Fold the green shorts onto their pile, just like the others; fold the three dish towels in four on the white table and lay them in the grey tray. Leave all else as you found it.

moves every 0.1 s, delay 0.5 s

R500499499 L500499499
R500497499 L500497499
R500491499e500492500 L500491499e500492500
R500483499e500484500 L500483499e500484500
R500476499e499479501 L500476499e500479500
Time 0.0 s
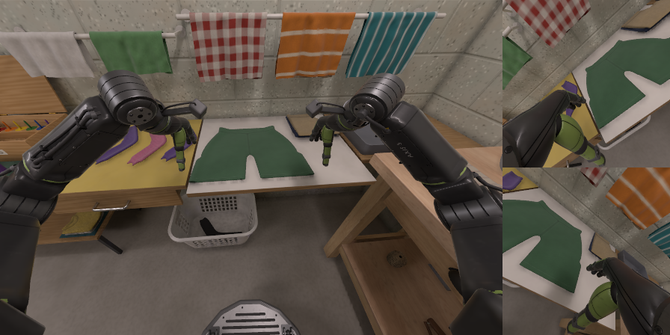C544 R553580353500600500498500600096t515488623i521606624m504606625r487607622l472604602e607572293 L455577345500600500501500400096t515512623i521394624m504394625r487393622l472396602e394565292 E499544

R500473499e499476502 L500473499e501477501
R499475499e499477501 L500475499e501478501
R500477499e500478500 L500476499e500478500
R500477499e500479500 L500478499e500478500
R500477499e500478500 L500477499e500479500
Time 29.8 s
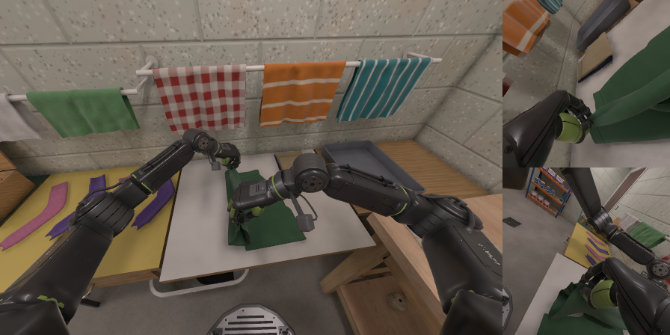C544 R495605309479598501402479503000t519549621i525559626m504554625r488552622l472552609e600582295 L480624380495598520413505450000t519455622i523441626m504442625r488447622l473445609e417587299 E499544

R523512501500500502500 L510504501
R522513502501501502500 L509504502501499501500e509497505
R519513501501501502500 L508504502
R511508500 L504502501
L500501500500500501500
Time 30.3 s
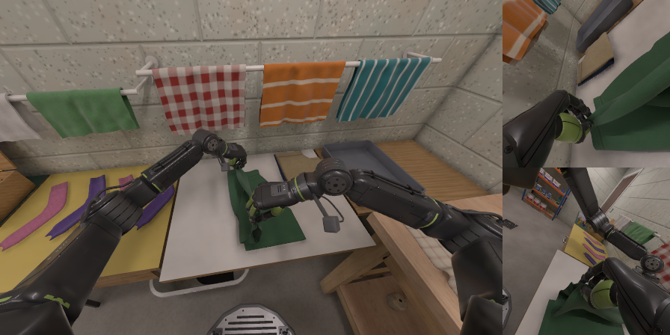C544 R507607310473596501404473504000t519549621i525559626m504554625r487552622l472552609e610582285 L487626381493598521414505449000t519455622i523441626m504442625r488447622l473445609e422587301 E499544

hold
hold
hold
R500499498
hold
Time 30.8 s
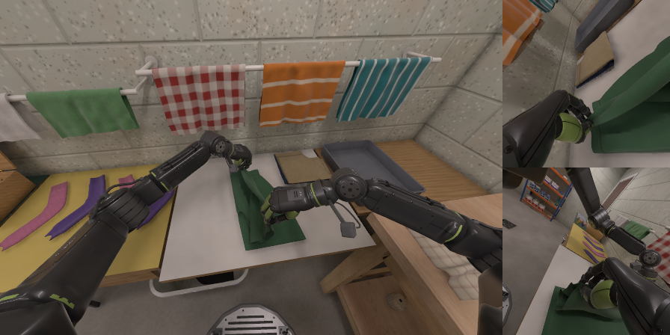C544 R516613312470595502405470505000t519549621i525559626m504554625r487553622l472552609e617582275 L491627382492597521414504449000t519455622i523441626m504442625r488447622l473445609e425587303 E499544

R497495498 L497499499
R492490498 L495498499
R488486499499499499500 L494498499
R486486499 L493498499
R484489498 L493498498
R483491497 L494498498
R482494497500499500500 L495499498
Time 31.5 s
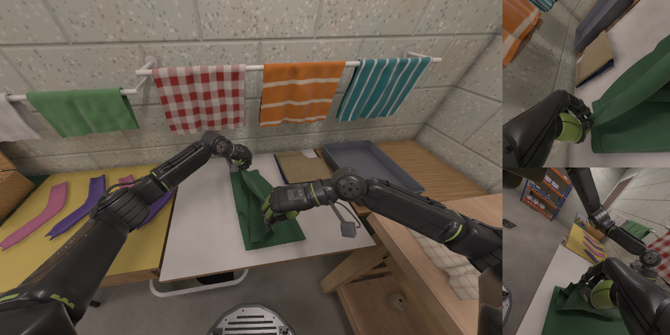C544 R516612312470595502405470505000t519549621i525559626m504554625r487553622l472552609e617582275 L491628382491597521414503449000t519455622i523441626m504442625r488447622l473445609e426586303 E499544

R481496498 L497499499
R481500497 L498499499
R482504497e488503511 L499499499
R484509497 L499500499
R485512497
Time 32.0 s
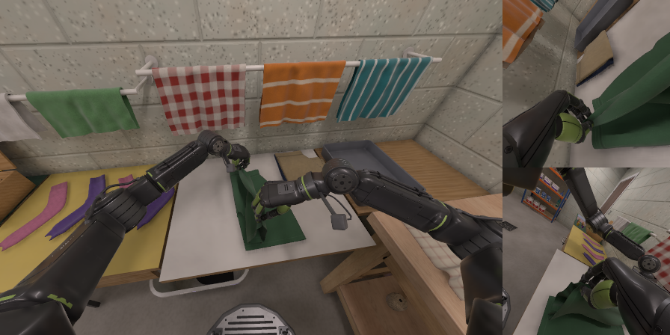C544 R510607312471596501404471504000t519549621i525559626m504554625r487552622l472552609e612583282 L489627381491597521414503449000t519455622i523441626m504442625r488447622l473445609e424586302 E499544

R490509497 L500500499
R495503498
hold
hold
hold
